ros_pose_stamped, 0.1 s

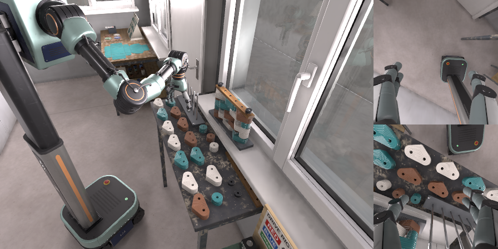R 404 -432 172, 0 0 -100, 7 100 0, 108, tips 0 -63 146, 12 62 147, -12 62 147. L 424 326 176, 0 0 -100, 0 -100 0, 126, tips 0 75 145, 12 -74 147, -12 -74 147. Base. Camera -295 -1039 782, 61 49 -62, 62 -78 0
right_pose: {position: {x: 0.4038, y: -0.4324, z: 0.1724}, orientation: {x: -0.035, y: -0.999, z: -0.001, w: 0.002}}
right_gripper: {position: 0.1076}
right_thumb: {thumb_x: 0.0000, thumb_y: -0.0632, thumb_z: 0.1457}
right_index: {index_x: 0.0115, index_y: 0.0615, index_z: 0.1469}
right_middle: {middle_x: -0.0115, middle_y: 0.0615, middle_z: 0.1469}
left_pose: {position: {x: 0.4241, y: 0.3259, z: 0.1763}, orientation: {x: -1.000, y: 0.000, z: 0.000, w: 0.000}}
left_gripper: {position: 0.1261}
left_thumb: {thumb_x: 0.0000, thumb_y: 0.0751, thumb_z: 0.1454}
left_index: {index_x: 0.0115, index_y: -0.0741, index_z: 0.1465}
left_middle: {middle_x: -0.0115, middle_y: -0.0741, middle_z: 0.1465}
base: {forward: 0.0000, left: 0.0000, turn_left: 0.000}

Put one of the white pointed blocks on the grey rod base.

right_pose: {position: {x: 0.4098, y: -0.4163, z: 0.1683}, orientation: {x: -0.101, y: -0.995, z: -0.002, w: 0.002}}
right_gripper: {position: 0.0925}
right_thumb: {thumb_x: 0.0000, thumb_y: -0.0572, thumb_z: 0.1457}
right_index: {index_x: 0.0115, index_y: 0.0505, index_z: 0.1469}
right_middle: {middle_x: -0.0115, middle_y: 0.0505, middle_z: 0.1469}
left_pose: {position: {x: 0.4243, y: 0.3262, z: 0.1762}, orientation: {x: -1.000, y: 0.000, z: 0.000, w: 0.000}}
base: {forward: 0.0001, left: 0.0001, turn_left: 0.000}
